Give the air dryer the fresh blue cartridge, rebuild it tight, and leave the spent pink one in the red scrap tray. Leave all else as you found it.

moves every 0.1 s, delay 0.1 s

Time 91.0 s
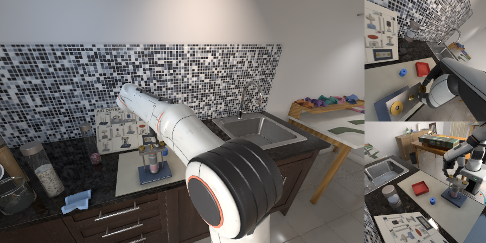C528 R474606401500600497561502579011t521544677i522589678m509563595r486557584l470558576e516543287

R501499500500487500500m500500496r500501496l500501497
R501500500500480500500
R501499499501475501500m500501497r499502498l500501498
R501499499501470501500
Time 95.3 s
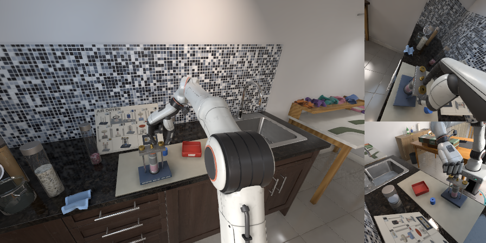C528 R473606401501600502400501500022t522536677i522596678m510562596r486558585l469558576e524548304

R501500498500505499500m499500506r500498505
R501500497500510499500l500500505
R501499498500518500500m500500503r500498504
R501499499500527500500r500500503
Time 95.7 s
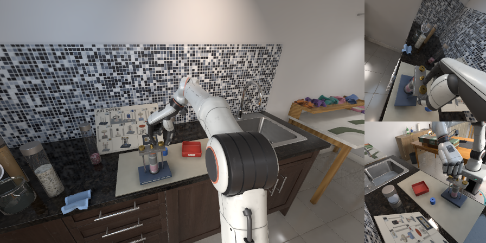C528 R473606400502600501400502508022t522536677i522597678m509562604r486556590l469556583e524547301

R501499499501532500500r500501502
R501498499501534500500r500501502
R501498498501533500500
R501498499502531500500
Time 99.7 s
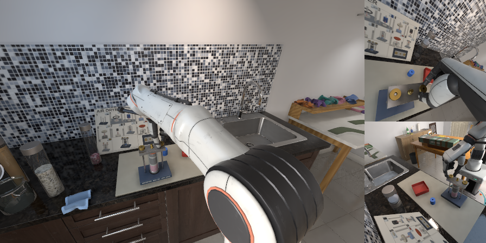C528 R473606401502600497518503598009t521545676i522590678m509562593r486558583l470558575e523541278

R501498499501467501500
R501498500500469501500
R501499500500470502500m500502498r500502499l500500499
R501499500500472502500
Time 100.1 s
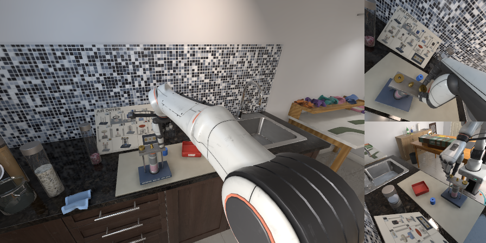C528 R473606401503600498469503595010t521545676i522589678m509563590r486559580l469559573e527540276

R500498499500473502500
R500499499500473502500r500502499
R500499500500472502500
R500499500500471501500
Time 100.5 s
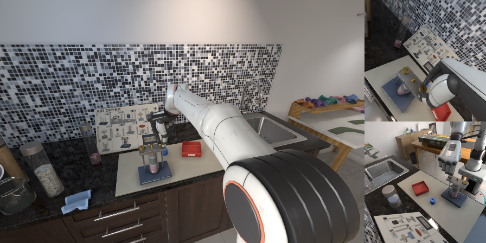C528 R473606401503600499437502577011t521545676i522589678m509564589r486561580l469559572e527541278

R500498500499470501500
R500499499499468501500
R500499499499465501500
R500499499499465500500
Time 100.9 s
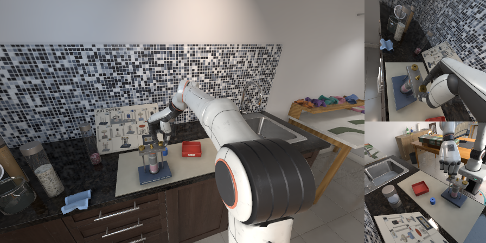C528 R473606401503600502405502532011t521545676i522589678m509564589r486561579l469559572e526544293

R500499499498468500500
R500499499498475500500
R500499499498484500500
R500499498498491500500
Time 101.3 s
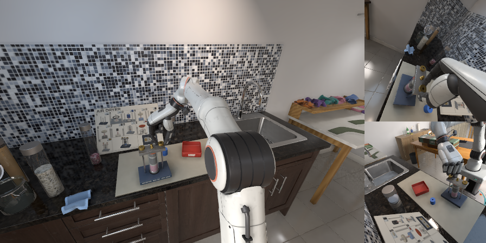C528 R473606401502600503400502497011t522545677i522589678m509564589r486561579l469559572e524548303

hold
hold
Rt500513496i501488496
Rt500505499i500496499
Rt500499500i500501500
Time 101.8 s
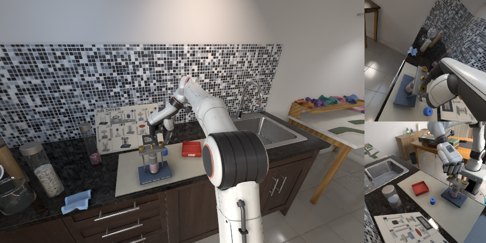C528 R473606401501600501400501491011t522544677i522589678m509564589r486561579l469559572e524550307

Rt500499500
Rt500499500i500502500
Rt501499500i500502500
Rt501495500i500506500m500499502r500499502l500499502
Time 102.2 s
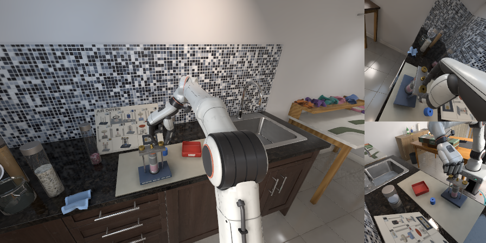C528 R473606401502600501400502492015t521541677i522591678m509564589r486561579l469559572e524550307

Rt501493499m500496506r500500505
Rt500495500m500497511r500497508l501497507
Rt499498500m499499512r500498504l501499504
Rm500500504r500496506l501498508
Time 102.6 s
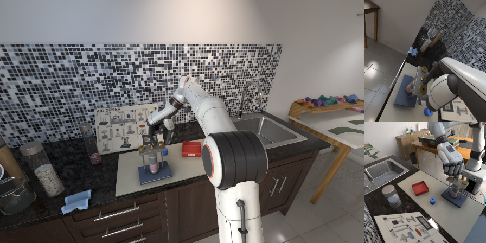C528 R473606401502600501400502492022t522535677i522597678m509561597r486559586l469557577e524550307

R501499499500504500500m500500503r500498507
R501499500500509500500m500500503l501499506
R501498499501517500500i499500500m500500503r500500503
R502499499501525500500m500500503r500501501
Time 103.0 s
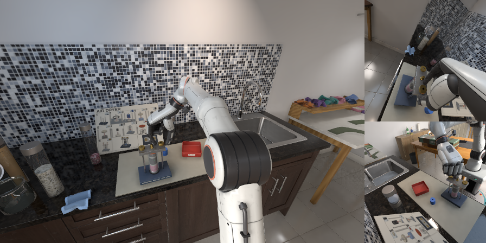C528 R473606401502600500400502506022t521536677i522597678m509561603r486557593l470555584e524548303

R502498498501532500500m500501503
R502498498501536500500
R501498498501535500500
R501498499502532500500
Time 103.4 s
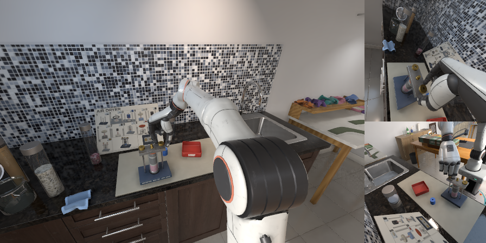C528 R473606401503600498413503549022t521536677i521597678m509561605r486557593l470556585e526543291

R501498499502531500500
R501498498502529500500
R501499498502528499500
R500499499502528499500
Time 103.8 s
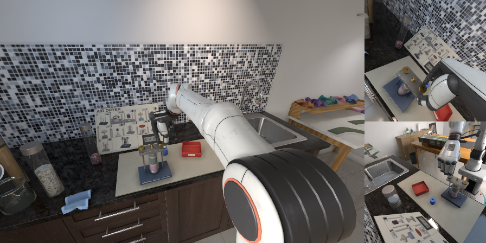C528 R474606401501600497449503586022t521536677i521597678m509562606r486557593l470556585e527540277

R500498499501527499500
R500498498501527499500
R500499498501529499500
R500499499500530499500
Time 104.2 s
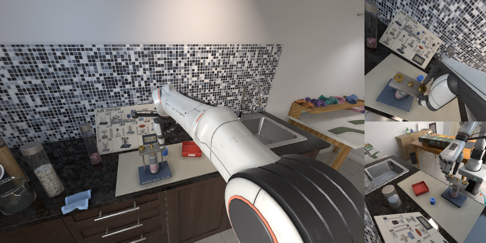C528 R474606401500600498490502599022t521536677i521597678m509562606r486557593l470556585e527540275

R500499500500532499500
R500500499500535498500
R499499499500534498500
R499500499500531498500
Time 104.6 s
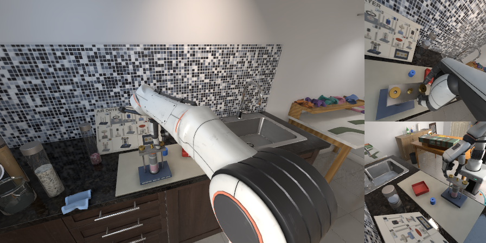C528 R474606401499600498534502594022t521536677i521597678m509562606r486557593l470556585e523541278

R500500500499523499500
R500500500499515499500
R501499499499508499500
R501499499
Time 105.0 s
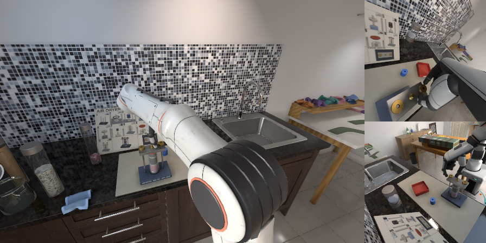C528 R473606401499600498562502578022t521536677i521597678m509562606r486557593l470556585e516543286

hold
hold
Rt500502500i500498500
Rt500506500i500495500
Ri500494500
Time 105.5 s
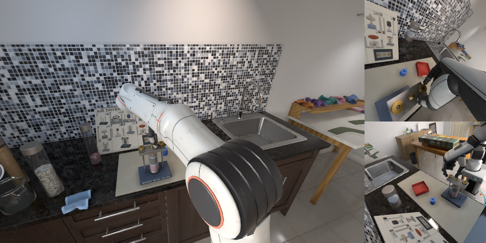C528 R474606401499600497562502578020t521538677i521596678m509562606r486557593l470556585e516543287

Rt500505500i500494500
Rt500504500i500497500
Rt500504500i500499500
Rt500504500
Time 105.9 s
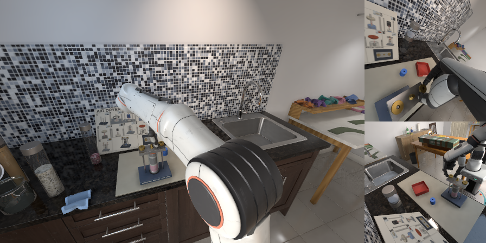C528 R474606401499600497562502578013t522543677i521593679m509562606r486557593l470556585e516543287

Rt500500499i500497499
Rt500506498i501490497m500500498r500500499l500500498
Rt501512496i502483495m500499495r500500496l501500496
Rt501517495i503480494
R500499499500497500500m500500495r500500496l501501496
R500499499500493500500i503482495m500500495r500500496l501501496
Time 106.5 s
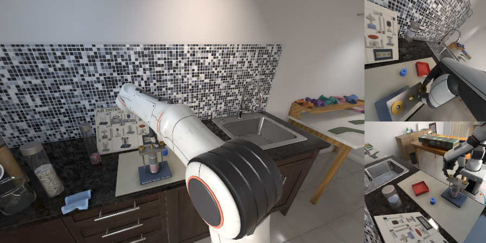C528 R474606401499600497562502578009t521545676i521591678m509561602r486557590l470556581e516543287

R501499498500486500500r500500496
R501499498501479500500m500500496r499501496l500501497
R501498498501472501500m500500496r499501496l500501497
R501499498500467501500
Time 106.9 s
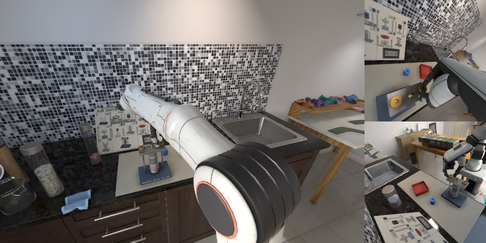C528 R474606401501600497540502592009t522546676i522591678m510562596r486558585l470557577e522541280

R501499498500466501500t501515496m500500496r500501496l500501497
R501499498500466501500
R501499498500468502500m500501497l500501498
R501499498501470502500t501514496m500502498r500502498l500501498
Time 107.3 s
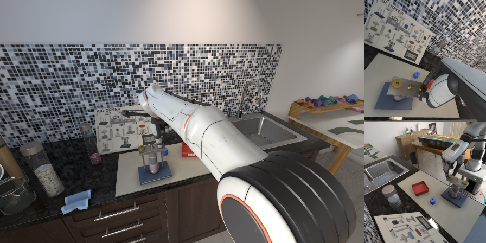C528 R473606401503600497496503600008t522547676i521591678m510562592r486558581l469558574e525540276

R501499498501473502500
R501499498500473501500
R501500498500472501500
R501499498500472502500
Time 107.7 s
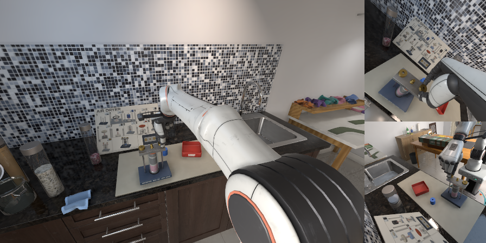C528 R473606401504600499448503586009t522547676i521591678m510564590r486560580l469559572e527540277

R502499498499472502500
R501499498499470501500
R501499498499468501500
R502499498499466501500
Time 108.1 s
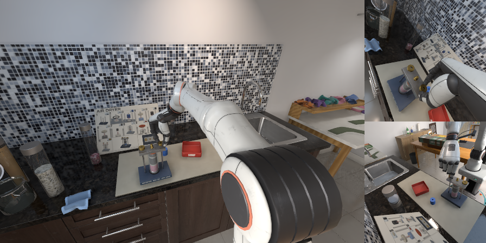C528 R474606400503600501416502554009t521547676i521591678m510564590r486560579l469559572e526542287

R502499499498465501500
R501499499498467500500
R501500499498471500500
R501500499498475500500
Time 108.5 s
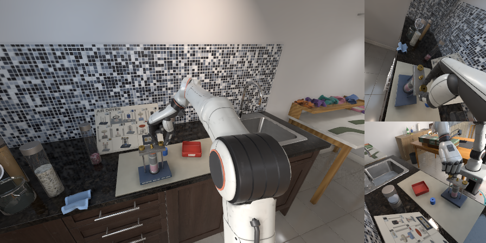C528 R474606400502600502400502506009t521546676i521591678m510564590r486560579l469559572e525548302

R501499499498483500500
R501499498499490500500
Rt502513496m499501499r499501499
hold
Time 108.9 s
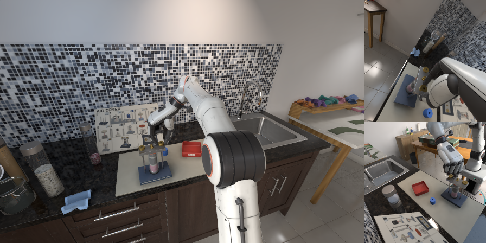C528 R474606400502600502401502483009t521546676i521591678m510564590r486560579l469559572e524551308

Rt503514496
Rr500501500
R501499499500500500500t503515496
hold
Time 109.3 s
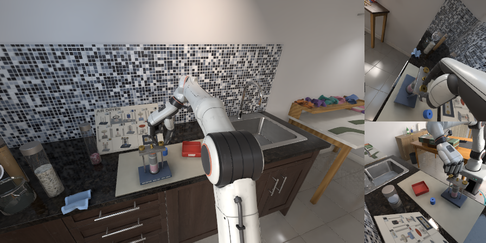C528 R474606400502600502402502482010t521546676i522591678m509565589r486561579l469559572e523552309

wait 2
Rt502511497i502486496
Rt501504499i501495499
Rt500499500i500501500
Rt500499500i500501500
Rt500498500i500502500
Rt500498500i500502500
Rt500493500i500505500m500499502r500499502l500499502
Rm500501505
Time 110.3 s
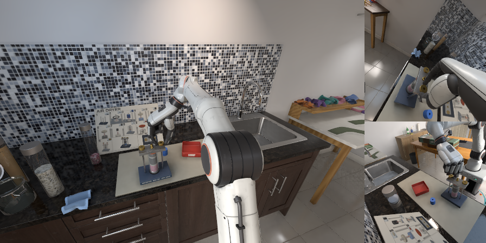C528 R474606400502600502402502482014t521543676i522594678m509565589r486561579l469559572e523552310

Ri500502500m500499507r500497508l501497507
Rm500498511r500498505l501498504
R501499499500501500500t501499501m500498509r500498509l501498508
R501499499500504500500i499499500m500501505r500499507
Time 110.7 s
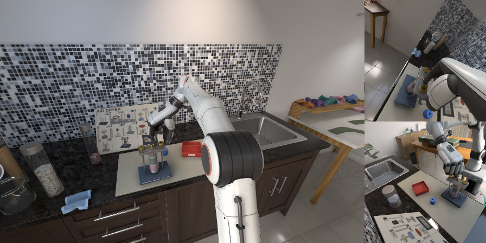C528 R474606400502600502402502483021t521537676i522597678m509562599r486558586l469557578e523552309

R501499498500509500500m500500503r500499507l501499506
R501499498500518500500m500500503r500500503
R501499498500527500500m500499504
R501498498501533500500
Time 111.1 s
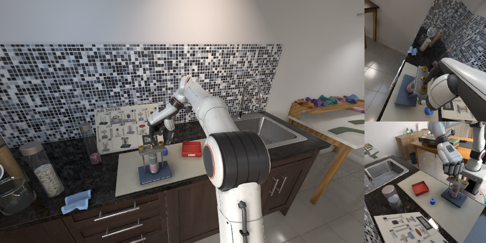C528 R474606400502600500400502503022t522537677i521597678m509562603r486557593l470555584e525547301

R501498498501537500500i500499500
R501498499502536500500
R501498499502534500500
R500498499502532500500
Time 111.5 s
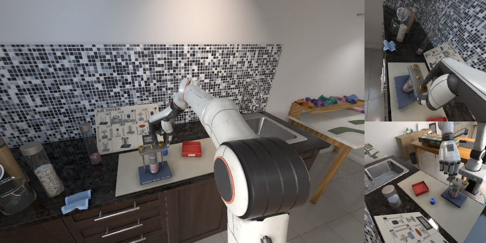C528 R474606401503600498416503554021t522537677i521597679m509562605r486557593l470555584e526542285

R500498499502530500500
R500498499502528499500
R501499499502528499500
R501499499502528499500
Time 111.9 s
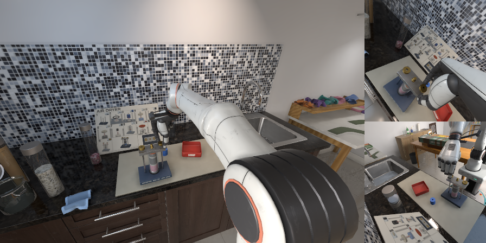C528 R474606401502600497444503583021t522537677i521597679m509562605r486557593l470555584e527540278

R501498499501528499500
R500499500501528499500
R500499500501529499500
R501499500500531499500
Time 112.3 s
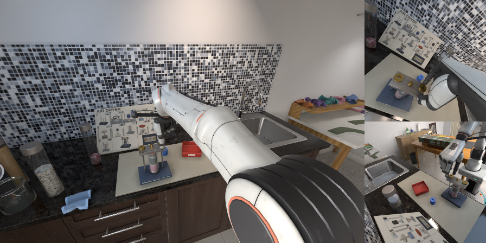C528 R474606401500600498485503599021t522537677i521597679m509562605r486557593l470555584e527540275

R501498500500535499500
R500499501500537498500
R500499501500534498500
R501500500499527498500
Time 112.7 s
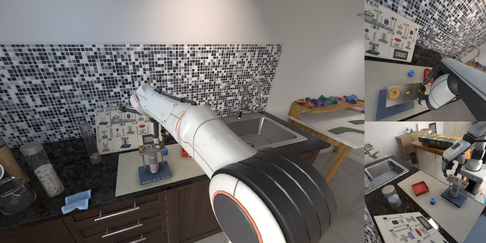C528 R474605401499600498536502593021t522537677i521597679m509562605r486557593l470555584e522541280

R501500500499517499500
R501500500499509499500
R501499499499504499500
hold
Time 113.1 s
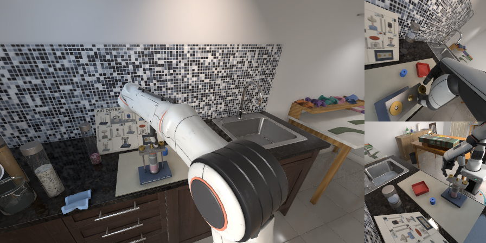C528 R474606401499600498562502578021t522537677i521597679m509562605r486557593l470555584e516543287

hold
hold
Rt499506500i500493500
hold
Rt500506500i501493500
